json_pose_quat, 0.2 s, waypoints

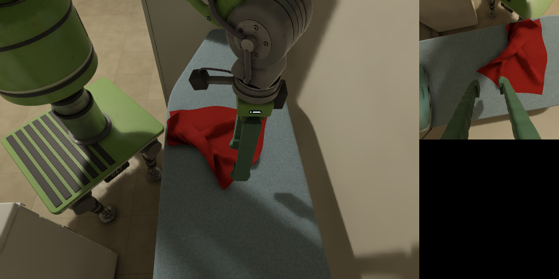R 174 -754 987, 0 1 -100, 74 67 0, 55. Camera -64 -894 1474, 39 38 -84, 69 -73 -1
{"arm": {"position": [0.174, -0.754, 0.987], "rotation": [0.005, -0.405, -0.914, -0.005], "gripper": 0.055}}

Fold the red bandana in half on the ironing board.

{"arm": {"position": [0.175, -0.761, 0.986], "rotation": [0.001, -0.405, -0.914, 0.002]}}
